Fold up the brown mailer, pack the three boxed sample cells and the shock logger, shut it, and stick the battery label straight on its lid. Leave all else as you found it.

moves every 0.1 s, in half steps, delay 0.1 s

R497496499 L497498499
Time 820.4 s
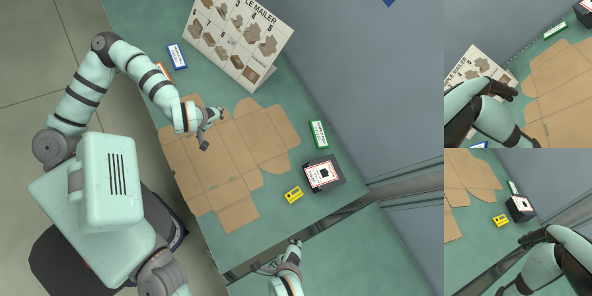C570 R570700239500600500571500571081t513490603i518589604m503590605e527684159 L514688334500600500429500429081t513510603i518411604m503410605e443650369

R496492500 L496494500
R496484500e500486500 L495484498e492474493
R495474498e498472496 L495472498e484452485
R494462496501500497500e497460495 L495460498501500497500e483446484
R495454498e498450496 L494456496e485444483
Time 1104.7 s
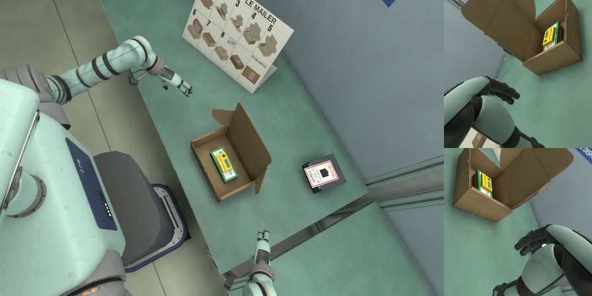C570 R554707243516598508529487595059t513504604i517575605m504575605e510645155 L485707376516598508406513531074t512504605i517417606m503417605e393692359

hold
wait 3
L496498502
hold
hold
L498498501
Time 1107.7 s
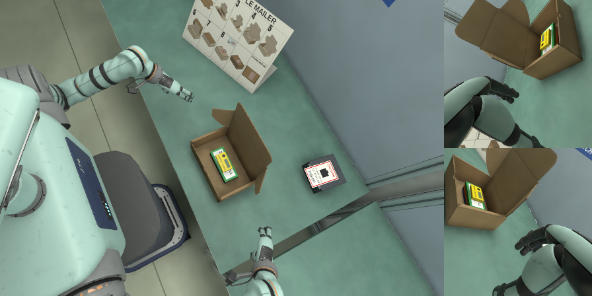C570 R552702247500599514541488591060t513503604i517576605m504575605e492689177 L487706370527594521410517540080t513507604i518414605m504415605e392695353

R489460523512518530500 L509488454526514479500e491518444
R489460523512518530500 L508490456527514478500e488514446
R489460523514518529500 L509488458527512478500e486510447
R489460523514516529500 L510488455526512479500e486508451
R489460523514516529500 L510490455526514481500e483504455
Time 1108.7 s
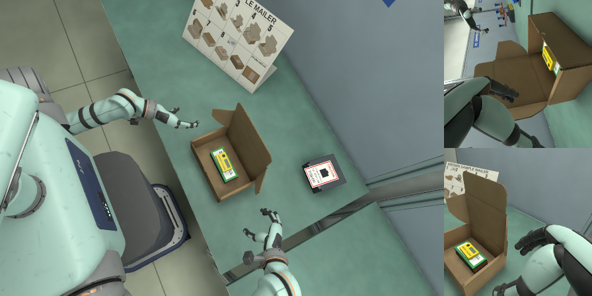C570 R547681262458579545573499569060t513503604i517576605m504575605e505682177 L495700346566555550431519570080t513507604i517414605m504414605e384700327

R537470555526520517500e515518550 L512490459527514478500
R538470557526520517500e515518555 L512492459527514478500
R538472557526522517500 L510492460526514479500
R535474559526522517500 L510490460526514479500
R531474561525520515500 L512490459526514479500
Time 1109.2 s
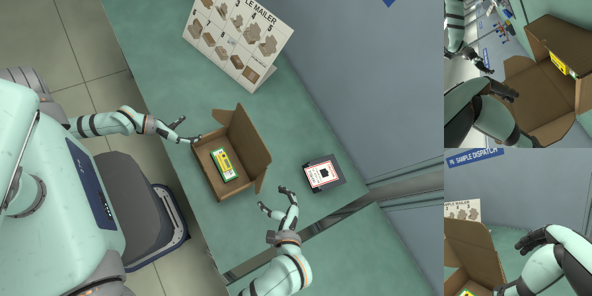C570 R557673278457558569584499554060t513503604i517576605m504575605e510686191 L499697334581528552444512582080t513507604i517414605m504414605e380698327

R511480570519516511500 L513492458526514479500
R485488580509510505500e497518563 L514492460526512479500
R463490586e493518565 L530488459521510483500
R452492589e491516564 L550488456513508490500
R463496562 L569486454
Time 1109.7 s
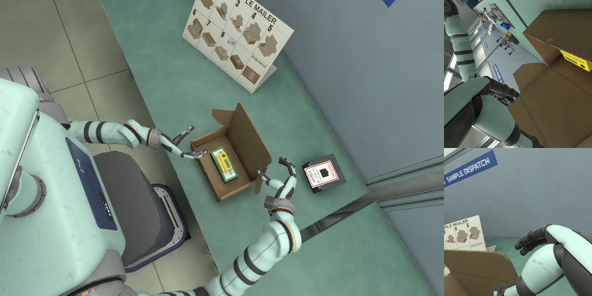C570 R553669302460547578589500545060t513503604i517576605m504575605e510691211 L508694321589501546454501589080t513507604i517414605m504414605e387701330

R484496523502500499500 L583484452
L590484453
L592484461501500502500e598510454
L592484479e597502472
L592486498e599496499
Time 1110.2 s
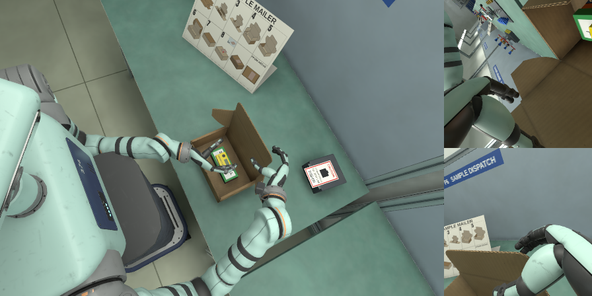C570 R552669304460547579589500545060t513503604i517576605m504575605e510692213 L533690311589500545455500589080t513507604i517414605m504414605e413705319

L566490509
L526494508
hold
hold
hold
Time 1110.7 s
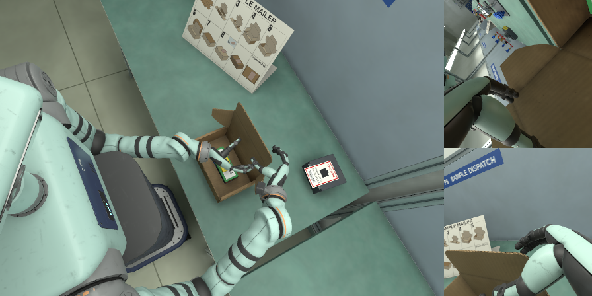C570 R552669305460547579589500545060t513503604i517576605m504575605e510692213 L542689313589500545455500589080t513507604i517414605m504414605e422704321

hold
hold
R499500503 L499500503
hold
hold
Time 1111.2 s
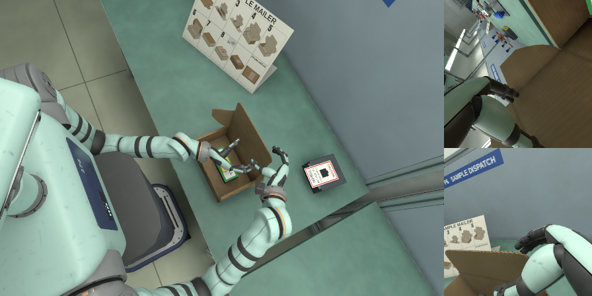C570 R552669305460547579589500546060t513503604i517576605m504575605e509692213 L542690313589500545455500589080t513507604i517414605m504414605e422704321

R465496488
R437496474
R431500471
R436506473e457520474
R447514476e455520479
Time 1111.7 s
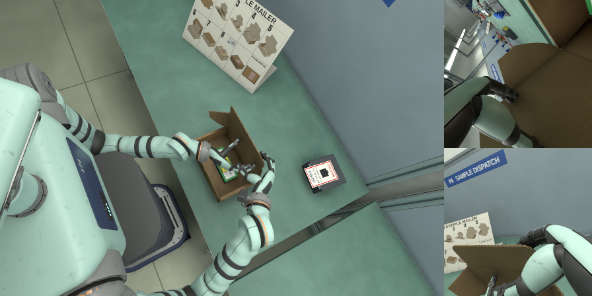C570 R539670299461547579589499545062t513503604i517576605m504578605e501696207 L542690313589500545455500589080t513507604i517414605m504414605e422704321

R454520482
R462528485i500499500m499494500
R467532487m498492500
R476530491m498490500 L498498501m499500501
R485526496m498488500 L491498500
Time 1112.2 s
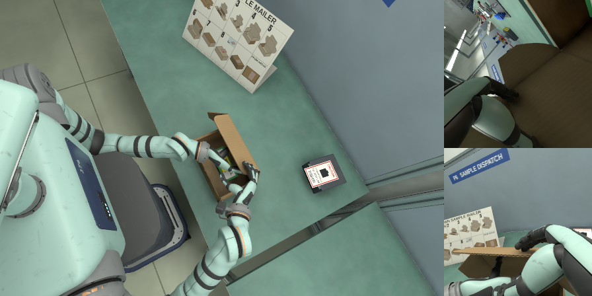C570 R530676294461547579589499545064t513503604i517576605m505582605e491700202 L541690312589500545455500589080t513507604i517414605m504414605e422704321

R490518498m498488500 L468502493
R494510501m498489500 L446504488
R496508502m498493500 L431506486
R496510502 L422508490
R496520502m498496500 L419508507
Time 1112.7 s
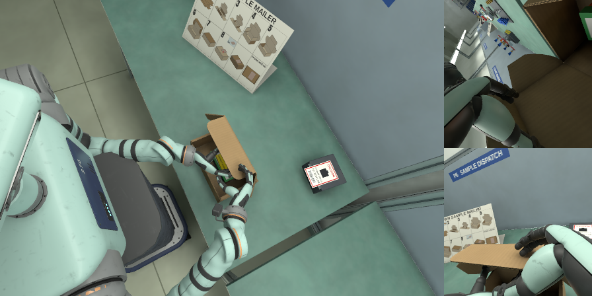C570 R529680294460547579589499545059t513503604i517576605m504572605e486701200 L529692309589501545455500589080t513507604i517414605m503414606e411705318

R502532504m498498500 L422508526
R508538507e483504506 L422508537
R516540510m498500501e489504510 L428508540
R521538512m498502501e498502510 L457504527
R523534511m498503501e505502511 L487500510
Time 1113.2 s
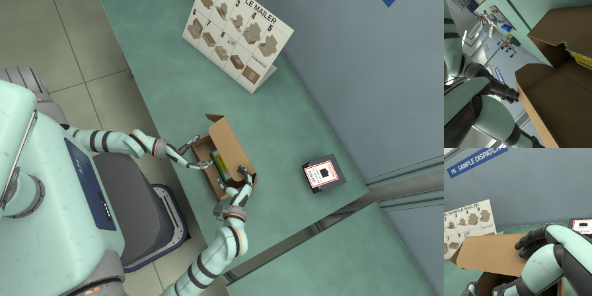C570 R531689295460547579589499546058t513503604i517576605m503570605e483702201 L508694316589500545455500589080t513507604i517414605m503414606e387701327

R517520508m498504500 L501500502
R504506498m499505500
R483488482m499505500
R468476464m499504500
R470474441m499503499
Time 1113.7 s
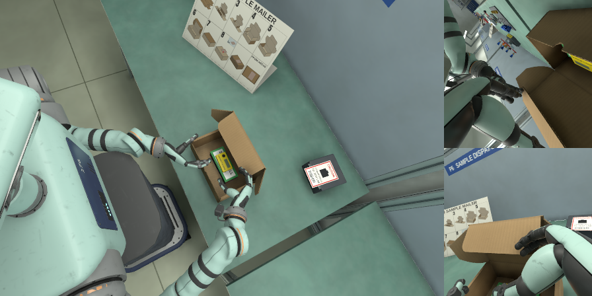C570 R529689292460547579589499545060t513503604i517576605m503575606e481702198 L508695317589500545455500589080t513507604i517414605m503414606e387701327

R481480427
R492488451m501500500e487488458
R499494483e495496489
Rm501499500
hold
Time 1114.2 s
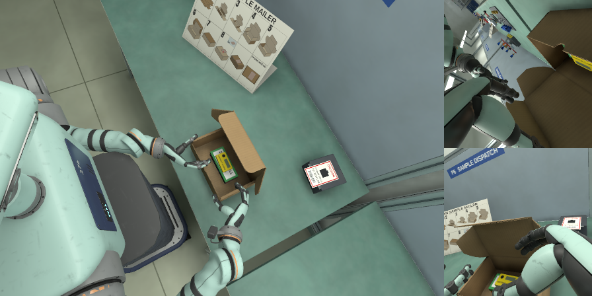C570 R527687281460547579589499545061t513503604i517576605m503577605e477700189 L508694316589500545455500589080t513507604i517414605m503414606e387701327

hold
hold
R520492477500494487500t500502500m500499500 L492492515486502507500t500495500i500504500m500505500
R541486456503488474500t500510500i500494500m500497500 L487488533470502512500t500489500i500509500m500510500
R549484450506486471500t500503500i500498500m500498500e526480466 L485486538465502514500t500489500i500510500m500511500e489492527
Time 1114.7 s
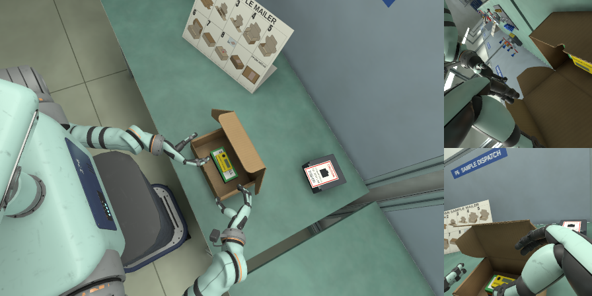C570 R531686277461550577586491549056t513506604i517574605m503575605e481697185 L506694320589509544455508589069t513501605i517420606m503419606e386700330

R552486456505486469500t500508500i500495500m500497500e525484477 L483486539466502516500t500494500m500506500e489490527
R555490467505486469500t500499500i500499500e530488493 L484486541467502515500t500492500i500505500m500503499e490490536
R559496479503486470500e534492506 L484486541467502515500t500498500i500500499m500502500e492488539
R560502487503486470500t500497500 L484486541466502516500t500498500i500501500e494486543
R563502492503488470500 L487488542465502514500t500485498i500509499m500507499e494484547
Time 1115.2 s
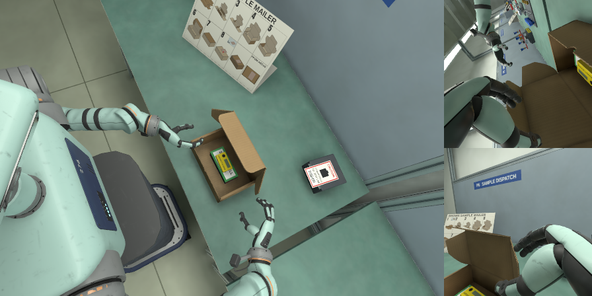C570 R548685269466557575572464560051t513508605i517571605m503572605e490694184 L502691330587536534455530584054t513492605i517426605m503426605e383697341

R561506502505488469500 L490488545465502514500t500501500i500502500m500502500
R560508514505486469500 L496488548466502516500
R557512526503486470500 L500488551467502515500
R553514537503488470500 L502488552467502515500
R550514540503488470500 L502488552466502516500
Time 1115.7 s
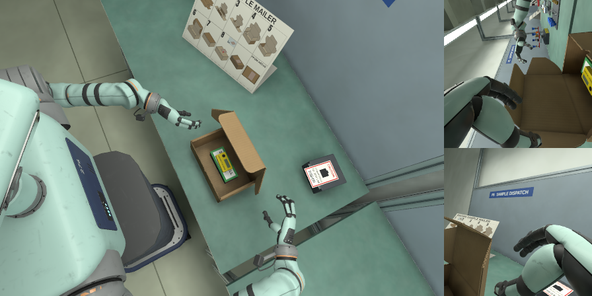C570 R563688273472561574553445565051t513507605i517571605m503572605e500693193 L500690341581555519451547573051t513492605i517429605m503429605e383692354

R545514539503488470500 L502488550467502514500e505458562
R526508523502494481500 L500488551467502514500e505458553
R508500507499500494500 L502488550466502516500
L506488546467502515500
L514492540467502514500
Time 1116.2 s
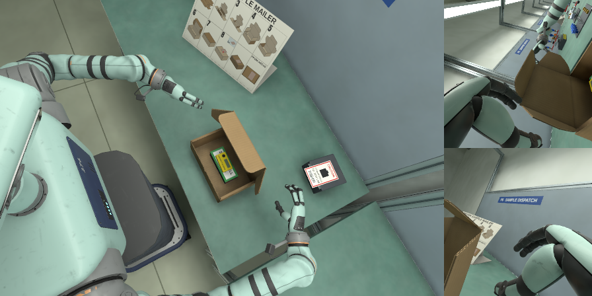C570 R571691280478563574538436567051t513507605i517571605m503572605e509691204 L501687356572570494444562555052t513493605i517429605m503429605e386678373

R498496496 L526498532465502514500
L538502524466502516500
L543504520467502515500
L540504519467502515500
L540502519467502515500
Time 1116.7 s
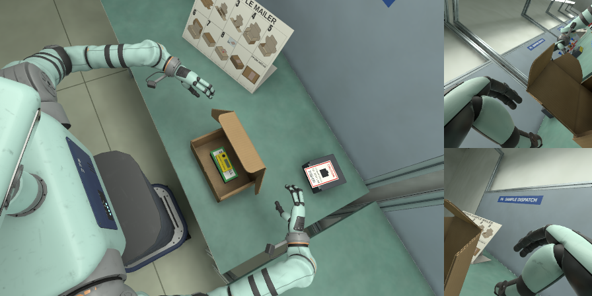C570 R571691280478564574538436567051t513507605i517571605m503572605e509691204 L511689363561573468436569534052t513493605i517429605m503429605e398678378

L541502521467502515500
L541504521466502516500
L540504519466502516500
L540504519467502515500
L538504520471500514500
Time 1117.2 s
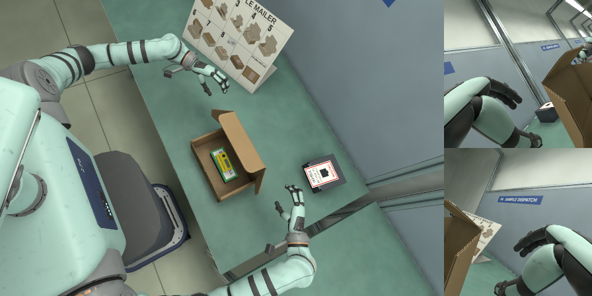C570 R571691279478564574538436567051t513507605i517571605m503572605e508691203 L522690368549566443426566513052t513493605i517429605m503429605e414678379

L523502511482500509500
hold
hold
hold
hold
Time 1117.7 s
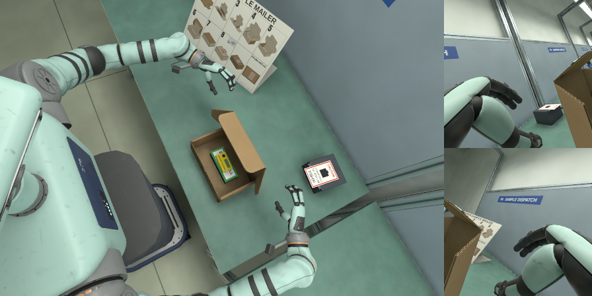C570 R571690279478564574538436567051t513507605i517571605m503572605e508692203 L525691370547563438424564508052t513493605i517429605m503429605e419678379

hold
L501498497
R501498497
hold
L496496497
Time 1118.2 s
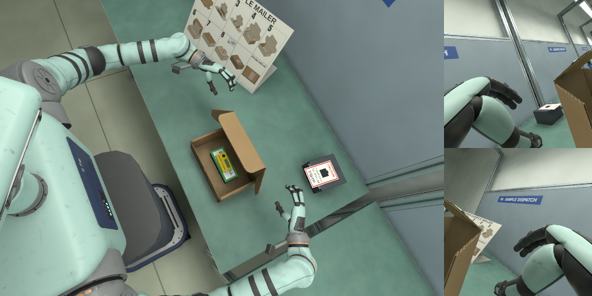C570 R571691279478564574538436567051t513507605i517571605m503572605e509691203 L525691370547563438424564508052t513493605i517429605m503429605e419678379

hold
hold
R474498530 L509496463
R452498558 L519496427
R450496563e473520533 L520496420
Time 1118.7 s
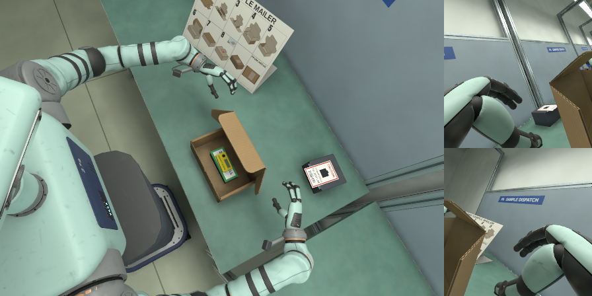C570 R566691286478564574538436567051t513507605i517571605m503572605e506693206 L528691362547563438424564508052t513493605i517429605m503429605e419680378

R457496558e477516535 L518496430
R462496551 L516496440
R465498543 L512498446
R465500525502500499500 L499500456e499502498
R461502507503498496500 L483502464501500497500e486506498
